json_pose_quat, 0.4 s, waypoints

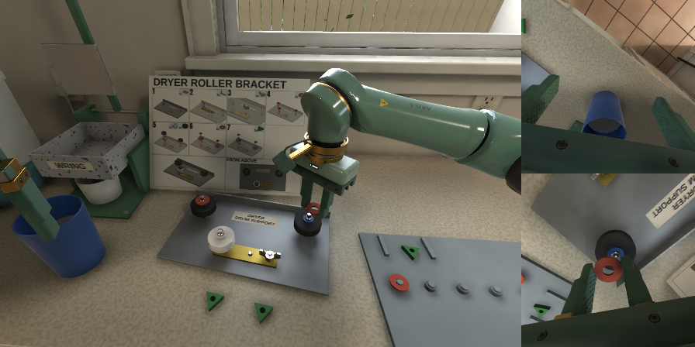R 470 -236 998, -1 0 -100, 89 45 -1, 31. L 417 202 1125, 0 0 -100, 0 100 0, 110. Base. Head -18 36. Camera 174 -27 1330, 77 -25 -59, -31 -95 0
{"right": {"position": [0.470, -0.236, 0.998], "rotation": [0.003, -0.526, -0.851, 0.005], "gripper": 0.031}, "left": {"position": [0.417, 0.202, 1.125], "rotation": [0.000, 0.000, 1.000, 0.000], "gripper": 0.110}, "base": [0.000, 0.000, 0.000], "head": [-0.315, 0.629]}

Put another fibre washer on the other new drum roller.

{"right": {"position": [0.477, -0.232, 0.983], "rotation": [0.001, -0.525, -0.851, 0.001], "gripper": 0.021}, "left": {"position": [0.416, 0.201, 1.125]}, "base": [0.000, 0.000, 0.001], "head": [-0.316, 0.637]}
